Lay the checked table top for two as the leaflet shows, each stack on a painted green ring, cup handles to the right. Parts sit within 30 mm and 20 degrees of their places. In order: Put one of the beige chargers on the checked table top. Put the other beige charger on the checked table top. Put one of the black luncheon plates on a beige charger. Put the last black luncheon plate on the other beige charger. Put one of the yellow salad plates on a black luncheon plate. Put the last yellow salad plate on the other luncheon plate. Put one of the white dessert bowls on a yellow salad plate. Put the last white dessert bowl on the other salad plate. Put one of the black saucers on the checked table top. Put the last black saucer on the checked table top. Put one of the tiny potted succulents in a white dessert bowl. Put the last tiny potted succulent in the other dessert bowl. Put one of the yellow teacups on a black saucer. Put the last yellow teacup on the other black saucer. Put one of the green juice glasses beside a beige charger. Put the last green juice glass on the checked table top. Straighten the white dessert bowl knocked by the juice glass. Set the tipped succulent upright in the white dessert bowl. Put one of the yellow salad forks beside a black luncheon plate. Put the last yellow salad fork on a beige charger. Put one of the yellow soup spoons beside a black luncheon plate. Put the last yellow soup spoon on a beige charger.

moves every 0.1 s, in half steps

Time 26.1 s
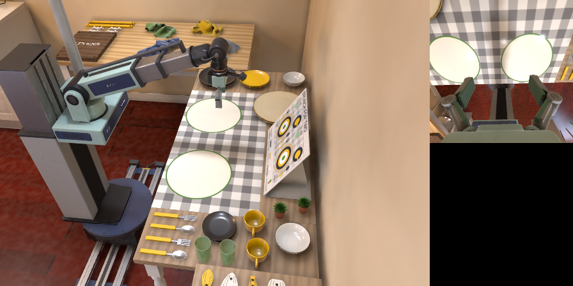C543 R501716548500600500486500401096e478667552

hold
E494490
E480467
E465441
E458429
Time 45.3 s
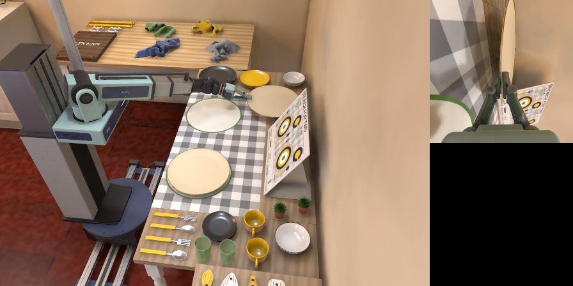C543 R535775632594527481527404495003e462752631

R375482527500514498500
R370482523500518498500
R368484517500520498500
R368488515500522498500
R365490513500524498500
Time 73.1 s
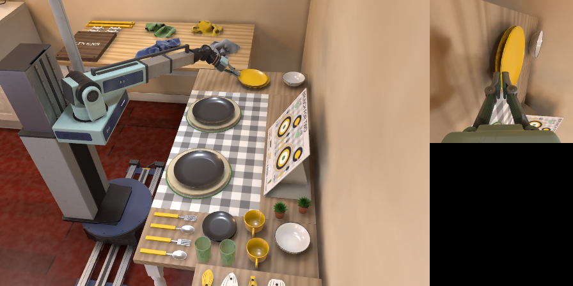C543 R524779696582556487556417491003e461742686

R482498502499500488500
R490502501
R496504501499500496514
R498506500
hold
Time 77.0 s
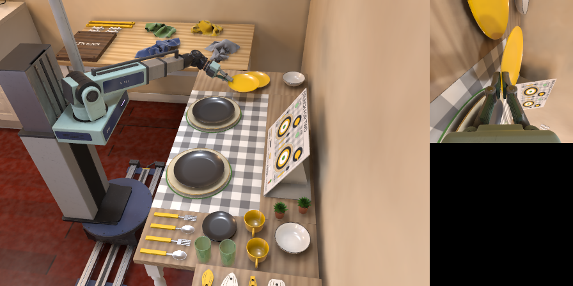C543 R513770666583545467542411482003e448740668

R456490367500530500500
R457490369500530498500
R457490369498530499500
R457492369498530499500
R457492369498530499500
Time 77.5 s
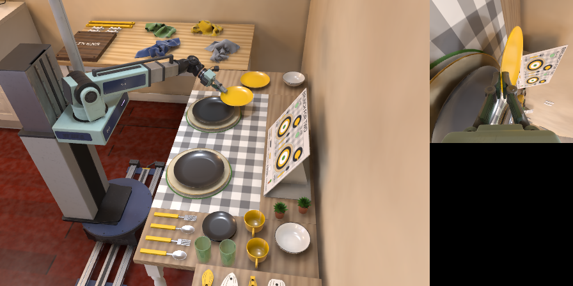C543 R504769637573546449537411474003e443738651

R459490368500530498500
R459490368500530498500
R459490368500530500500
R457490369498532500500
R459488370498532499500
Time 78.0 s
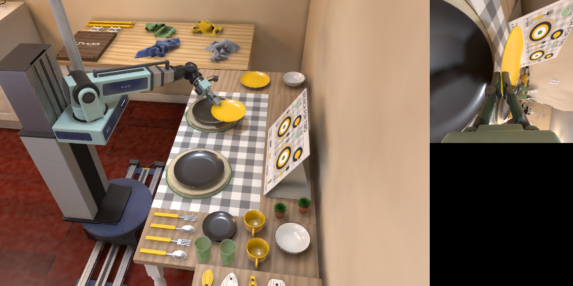C543 R495767609560546435531411466003e440736633

R459488370498530499500
R459488370500530498500
R457490369500530498500
R457492369498530499500
R457494369498530500500
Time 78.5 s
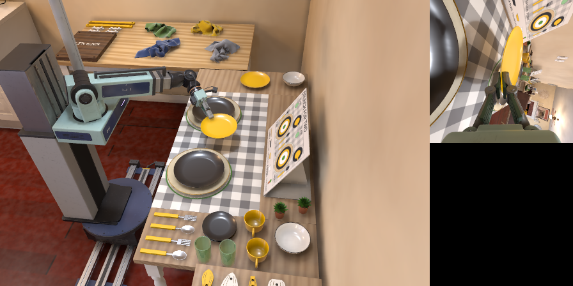C543 R487765580544546423522411460003e439734615

R457498371498532500500
R457502371498532500500
R457508371498530499500
R458518372498530499500
R459530376498530499500
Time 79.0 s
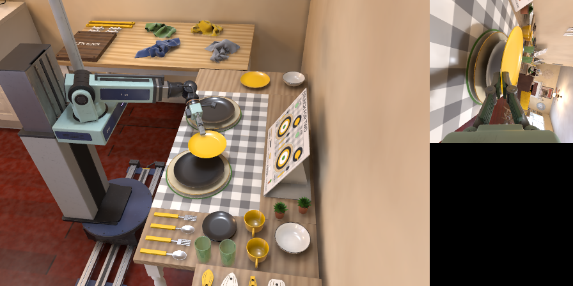C543 R478766552525546415512411456003e439735596

R463550394498530500500
R471566417500528500500
R481566449506520500500
R492552475513510503500
R498532492517504502500
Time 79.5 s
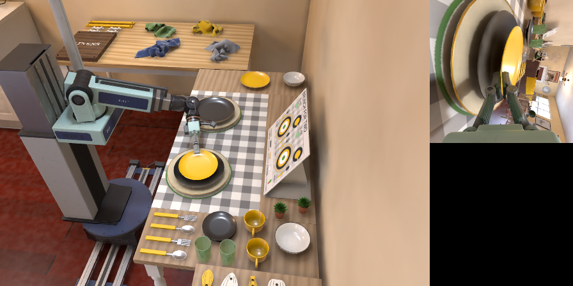C543 R472778536510549413505413451003e442743583

R502516500517500502500
R502508500513500501500
R502506500513500503514
R502502500511500501508
R500498500
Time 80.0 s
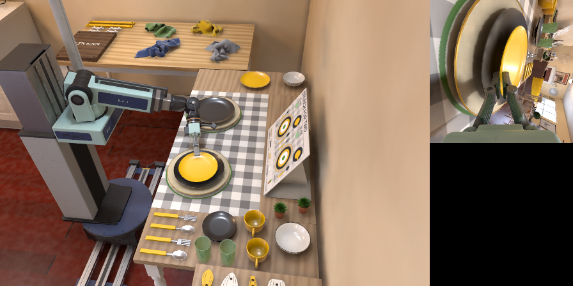C543 R472780535509556418506417444008e443741581

R500496500
hold
hold
hold
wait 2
R498488515
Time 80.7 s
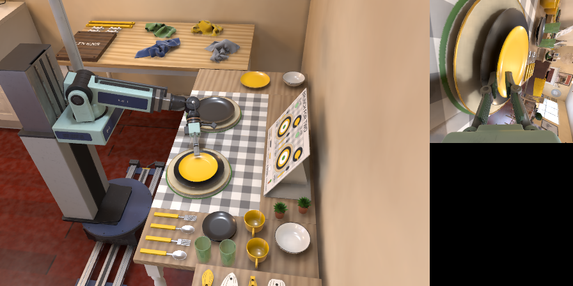C543 R472780535509558419506418443014e443740581

R497476536500498500506
R498460565500494500500
R502452590500490500500
R514456612498484500500
R527466623498480500500
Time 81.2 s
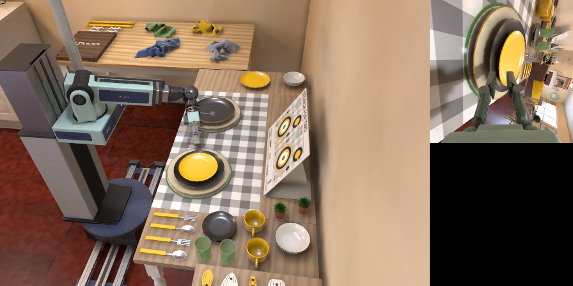C543 R472772550513557419509418443020e441734592

R539480630500478500500
R546488633500476498500
R548494634500474498500
R548496632500472498500
R548496634500472500500
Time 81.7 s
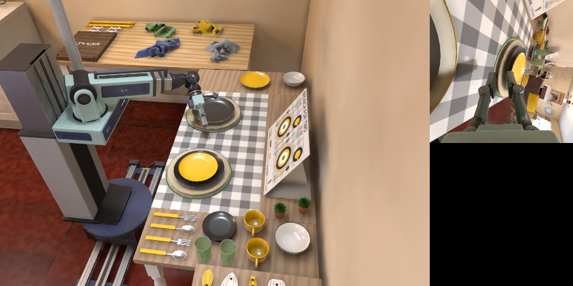C543 R481769578528556422518417447020e442732613

R550498634500470500500
R550498634500468500500
R550498634500464500500
R550498634500464498500
R551500636500462498500
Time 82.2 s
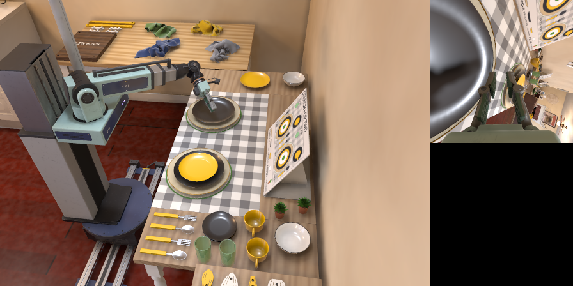C543 R491768606545556431530417453020e444732633

R551502636500462498500
R550504634500460498500
R550506634500460498500
R550506634500460498500
R550508634500462500500
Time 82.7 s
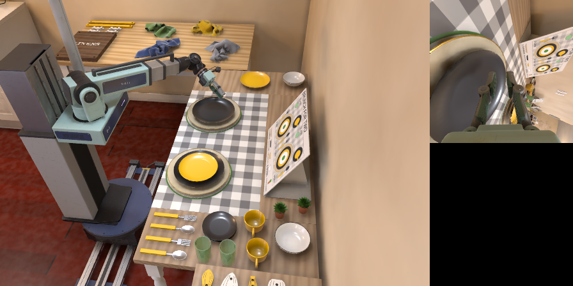C543 R502769635564555446541416464020e446734651

R550508634500462500500
R551510636500462498500
R550510634500462498500
R550510634500462498500
R548510634500464498500
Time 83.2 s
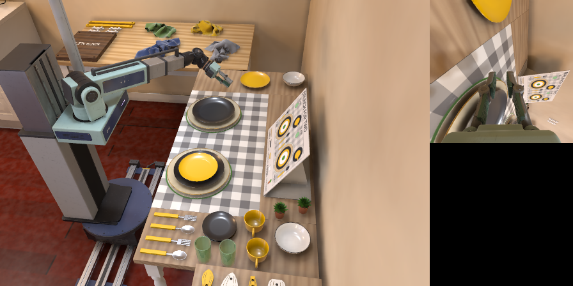C543 R512771664576554465549416477020e450736668

R546510635500464498500
R544508633500466498500
R541504624498468499500
R534502611500472500500
R521500575500482500500
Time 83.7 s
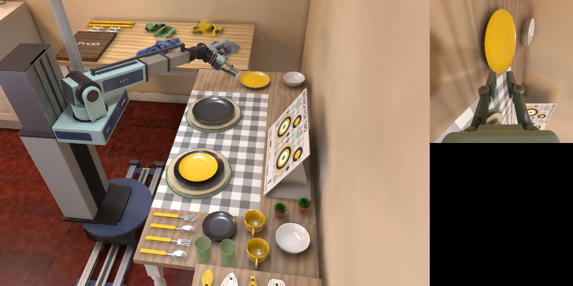C543 R521772692583553483552415490020e456738684

hold
R503500512
hold
hold
hold
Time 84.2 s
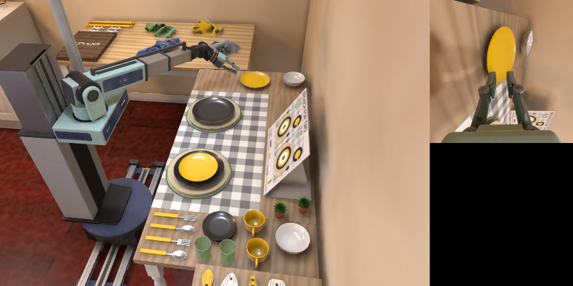C543 R522772696584553487552415492020e457738686

R510532498
R518562498
R530572497
R534558496
R533536494
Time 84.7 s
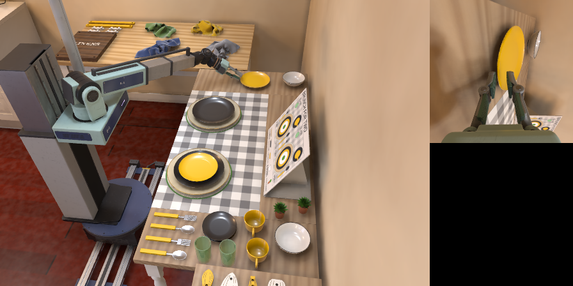C543 R527783696584553487552415492020e461747686

R528520495
R522510497
R516506498
R512502497
hold
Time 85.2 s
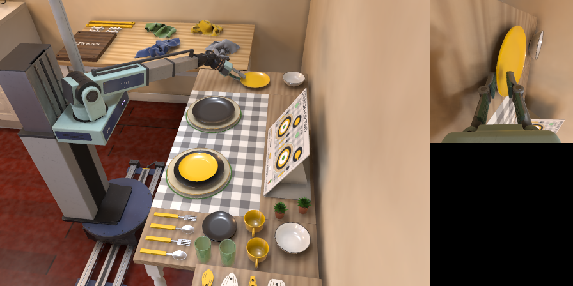C543 R531785695584553487552415492020e466749686

R504500499
hold
R500500500500498500480
R500500500
hold
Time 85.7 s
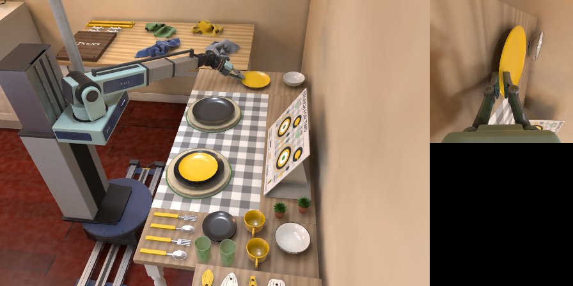C543 R532785695584553487552415492003e466749686

hold
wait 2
R498494500500500498500
R496482501499500496500
R492464500499500490500
R488446501499500486500
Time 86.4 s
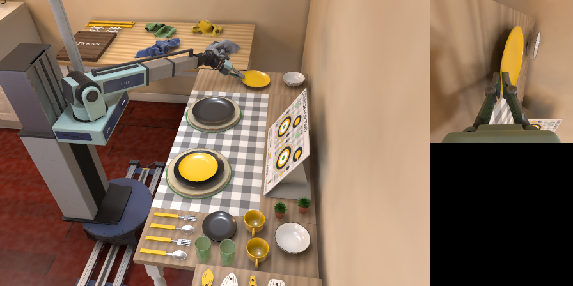C543 R531783695585551487551414492003e465748686

R488448501499500486500
R492464502
R496484501499500494500
hold
hold
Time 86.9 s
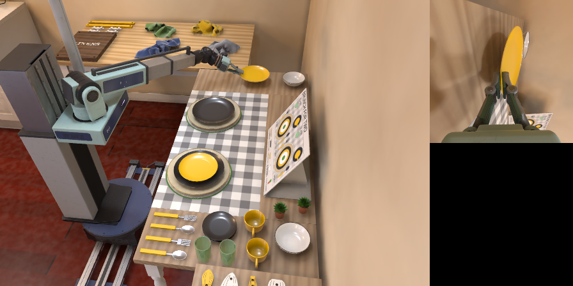C543 R530776695588546487546411493003e462745686

hold
R477492475500510498500
R453486446500520498500
R428478417500530498500
R415474402500534498500
